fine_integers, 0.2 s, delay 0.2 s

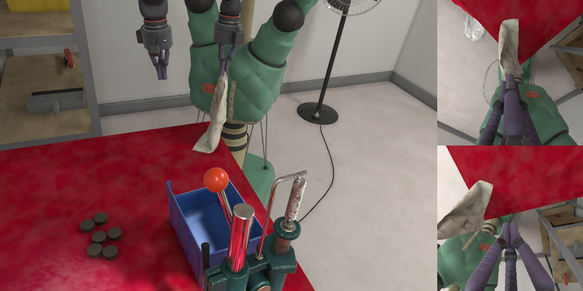R 497 -61 956, 0 10 -99, 87 -50 -5, 2. L 358 78 957, 11 1 -99, 50 -87 5, 5. Camera 1326 480 1442, -74 -30 -60, -42 90 7
49669,-6115,95588,-26409,-15255,-736,190,35806,7754,95691,30087,8080,1618,526

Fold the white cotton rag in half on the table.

49619,-6440,95239,-25914,-15437,-1198,1206,36705,7927,96602,29991,8547,1543,0
